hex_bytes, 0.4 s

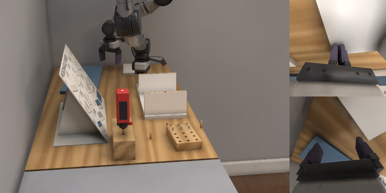R -192 632 2218, 0 100 0, 84 0 -53, 94. L -17 662 1944, 1 100 2, -24 2 -97, 6. Base. Camera 1477, 0 36 93, 100 1 0

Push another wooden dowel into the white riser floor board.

8008008008008008000128077F383981E80F7FEFFF800800800
